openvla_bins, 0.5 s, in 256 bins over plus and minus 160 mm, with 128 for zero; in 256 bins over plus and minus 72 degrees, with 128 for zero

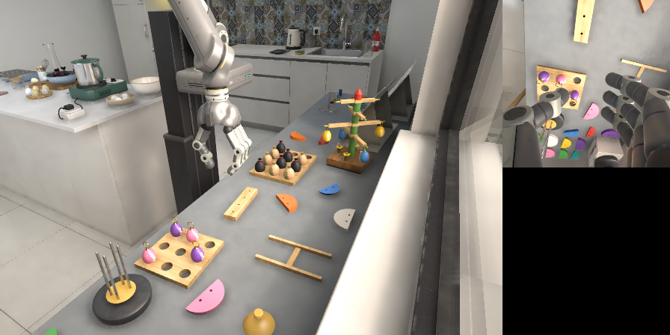R -81 -14 888, 4 93 37, 95 7 -29, 51, tips 0 -38 176, 30 36 178, 0 36 178, -30 36 178. Base. Camera 1451, -3 -88 -48

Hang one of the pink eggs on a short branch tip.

57 180 105 129 113 122 86 128 128 128 128 128 128 128 128 128 128 128 128 128 128 128
